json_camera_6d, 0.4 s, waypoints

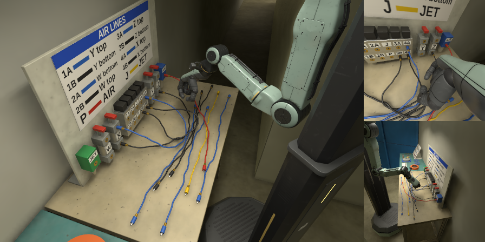R 16 -96 1070, -18 92 34, -51 -39 77, 10, tips 22 36 129, 24 78 130, 8 52 89, -14 49 80. Base. Camera 762, 0 -76 -66
{"arm": {"position": [0.016, -0.096, 1.070], "rotation": [-0.838, 0.035, -0.544, -0.513, -0.389, 0.765], "gripper": 0.010, "thumb": [0.022, 0.036, 0.129], "index": [0.024, 0.078, 0.130], "middle": [0.008, 0.052, 0.089], "ring": [-0.014, 0.049, 0.080]}, "base": [0.000, 0.000, 0.000]}

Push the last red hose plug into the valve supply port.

{"arm": {"position": [0.017, -0.096, 1.070], "rotation": [-0.838, 0.034, -0.544, -0.513, -0.389, 0.765], "gripper": 0.011, "thumb": [0.022, 0.036, 0.129], "index": [0.024, 0.077, 0.130], "middle": [0.008, 0.053, 0.090], "ring": [-0.014, 0.049, 0.079]}, "base": [-0.052, -0.001, 0.018]}
